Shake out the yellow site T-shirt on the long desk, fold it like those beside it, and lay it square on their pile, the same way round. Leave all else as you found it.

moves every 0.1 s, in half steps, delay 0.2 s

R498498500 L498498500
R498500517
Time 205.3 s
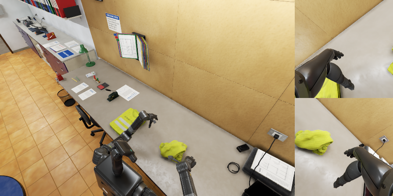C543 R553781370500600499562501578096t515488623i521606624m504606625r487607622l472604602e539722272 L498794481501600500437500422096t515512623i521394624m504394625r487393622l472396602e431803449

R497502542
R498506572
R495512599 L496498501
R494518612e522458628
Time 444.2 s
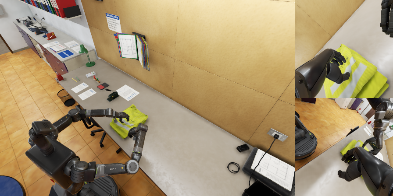C543 R450802448500600499414501551036t515521624i521572625m504572626r488573622l472575609e456767365 L425802497508600503411508455036t515478624i521427625m504427625r488427622l472426609e323749475

R449506583502538500500 L436498551497528505500
R453508584502540500500 L441500546499528504500
R456520590502540500500 L440508542499528504500
R462528588502540500500 L443516539499526504500
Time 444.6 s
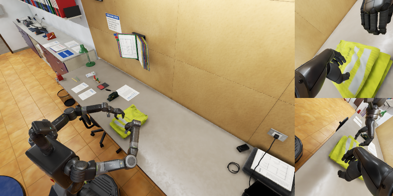C543 R440804465500600500430501571036t515521624i521572625m504572626r488573622l472575609e451770375 L411803509505600500404505473036t515478624i521427625m504427625r488427622l472426609e312750480

R464534580500540498500 L447526536501526504500
R469534564500538498500 L457530528501526504500
R477534546502536500500e479510523 L467534519501524504500
R486534528502530500500 L482534510500518502500
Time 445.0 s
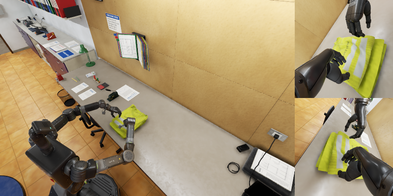C543 R432810482500600499452501587036t515521624i521572625m504572626r488573622l472575609e445772386 L401807517502600499400502491036t515478624i521427625m504427625r488427622l472426609e307754481

R492532512 L490536502500510502500
R494532501 L496536499
R498530498 L498534498
R498530498 L500532498
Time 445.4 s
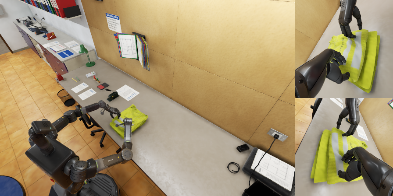C543 R429816488500600499466501594036t515521624i521572625m504572626r488573622l472575609e442774389 L397813519501600499400501501036t515478624i521427625m504427625r488427622l472426609e309757479

R498528498 L500532498
R497526497 L498532498
R498520498 L497528497
R498514500 L497518497
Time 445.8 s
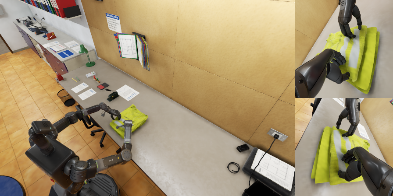C543 R429823488500600499466501594036t515521624i521572625m504572626r488573622l472575609e440777389 L397821519500600499400500502036t515478624i521428625m504428625r488427622l472426609e311761478

Rm500501500 Lt500501501m500500501
hold
hold
Rm499501500
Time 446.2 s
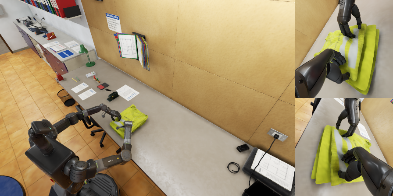C543 R429825488500600500466500594036t515521624i521572625m504572625r488573622l472575609e439778389 L397824519501600500400501502036t515478624i521428625m504428625r488427622l472426609e312763477

Rm499502500 L496504499
Ri500501500
R499506496 L496506499t501501500
R499508496 L498508498i501499501m500499500r499499500
R499510496m500501500 L498510498
R500512498 L498512498
R500514498
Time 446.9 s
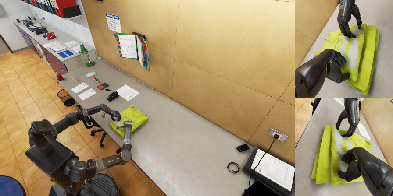C543 R429825488500600500466500594036t515521624i521572625m503572625r488573622l472575609e439778389 L397824519501600500400501502036t515478625i521428625m504428625r488427622l472426609e312763477

R500516498m501502501 L498514498t501501500i500499500
Rt501500500
R499516496 Lr500499500
Ri501502501 Lt501501500
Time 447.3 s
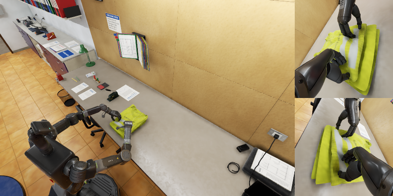C543 R429825488500600500466500594036t514521624i521572625m504572624r488573622l472575609e439778389 L397824519501600500400501502036t515479624i521428626m504428625r487427621l472426609e313763476

hold
Rt502500501 Li500498501r501499501
Rm500502501
Ri500502500m500502502 Li500497501m500498501
R499514496 L496512499i500497500
R499512496 L496508499t501500501
R499508496 L498506498i500497500r499500500
R499506496 L498502500
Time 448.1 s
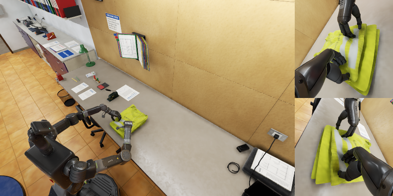C543 R429825488500600500466500594036t515521625i521572625m504572626r488573622l472575609e439778389 L397824519501600500400501502037t515479624i521428626m504428625r488427622l472426609e313763476

R497504497 L498502498
R497506497i499501500m499502500
R495506495 L495502495t501501500
R492506492 L492502493
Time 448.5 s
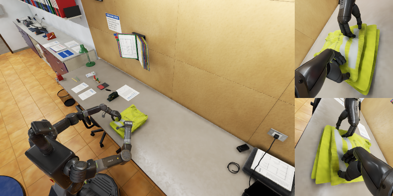C543 R429825488500600500466500594036t515521625i521573625m504573626r488573622l472575609e439778389 L397824519501600499400501502036t515479625i521428625m504427625r487427622l472426609e313763476

R491506488 L490502490r500499499e486500509
R488506484 L489502488e483498508
R486506485t502499500i501500500 L489502488e483500506
R487506487m501500500 L490502490e488502503
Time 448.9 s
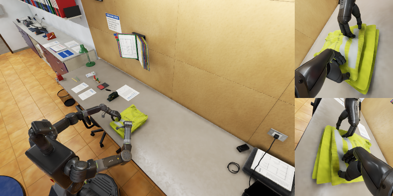C543 R428825487500600500466500594037t514522625i520573625m503574626r488573622l472575609e440779388 L397824518501600500400501502037t515478625i521426625m504427626r487427622l472426609e310763477

R490506490 L492504492t501501499r500501501e494502501
Rt503498500m501499500 Li500501500m501501500
Ri500499500 L495502495
R497504495t503498500
